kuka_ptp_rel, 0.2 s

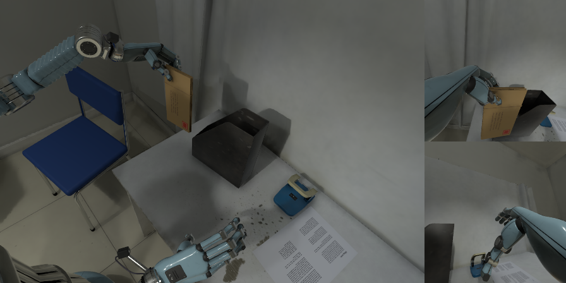R joints -6 30 -9 124 -57 -32 116, 528 -265 241, 83 31 -47, 56 -51 65, 108, tips 16 11 120, 25 168 120, 7 169 119, -11 169 114, -28 164 94. L joints 61 50 -20 85 60 -60 65, 717 153 396, 11 -75 -65, -98 -18 4, 8, tips 17 -75 126, 25 -100 127, 6 -100 127, -11 -100 122, -28 -97 106. Torso joints 387. Camera 334 -415 875, 47 45 -76, 74 -67 7

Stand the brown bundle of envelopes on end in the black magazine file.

R: PTP_REL {A1 -0.18, A2 1.05, A3 0.14, A4 -0.10, A5 0.04, A6 -0.10, A7 0.69}
L: PTP_REL {A1 3.26, A2 -0.95, A3 -0.85, A4 -6.77, A5 2.12, A6 0.99, A7 -6.74}
L: GRIP(0.0)
